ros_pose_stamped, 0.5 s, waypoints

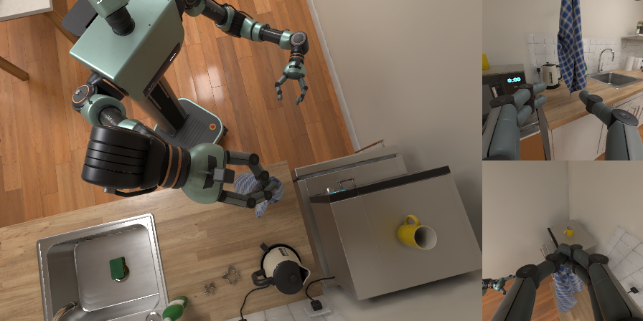R 647 -213 782, 78 36 -51, 39 -92 -4, 0, tips 0 -1 145, 12 2 146, -12 4 147. L 575 182 269, 34 -94 -1, -94 -33 -7, 50, tips 0 34 145, 12 -33 147, -12 -33 147. Camera 627 -266 1225, -9 14 -99, 85 52 0
right_pose: {position: {x: 0.6466, y: -0.2129, z: 0.7818}, orientation: {x: -0.852, y: -0.164, z: -0.483, w: 0.116}}
right_gripper: {position: 0.0000}
right_thumb: {thumb_x: 0.0000, thumb_y: -0.0009, thumb_z: 0.1448}
right_index: {index_x: 0.0115, index_y: 0.0016, index_z: 0.1459}
right_middle: {middle_x: -0.0115, middle_y: 0.0039, middle_z: 0.1465}
left_pose: {position: {x: 0.5749, y: 0.1824, z: 0.2690}, orientation: {x: 0.566, y: -0.430, z: 0.589, w: 0.385}}
left_gripper: {position: 0.0500}
left_thumb: {thumb_x: 0.0000, thumb_y: 0.0342, thumb_z: 0.1453}
left_index: {index_x: 0.0115, index_y: -0.0329, index_z: 0.1469}
left_middle: {middle_x: -0.0115, middle_y: -0.0329, middle_z: 0.1469}

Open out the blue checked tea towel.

right_pose: {position: {x: 0.6533, y: -0.1928, z: 0.8111}, orientation: {x: -0.863, y: -0.152, z: -0.474, w: 0.086}}
right_thumb: {thumb_x: 0.0000, thumb_y: 0.0314, thumb_z: 0.1199}
right_index: {index_x: 0.0115, index_y: -0.0237, index_z: 0.1298}
right_middle: {middle_x: -0.0115, middle_y: -0.0227, middle_z: 0.1299}
left_pose: {position: {x: 0.5745, y: 0.1829, z: 0.2691}, orientation: {x: 0.566, y: -0.430, z: 0.589, w: 0.385}}
left_gripper: {position: 0.0504}
left_thumb: {thumb_x: 0.0000, thumb_y: 0.0340, thumb_z: 0.1453}
left_index: {index_x: 0.0115, index_y: -0.0332, index_z: 0.1470}
left_middle: {middle_x: -0.0115, middle_y: -0.0332, middle_z: 0.1470}
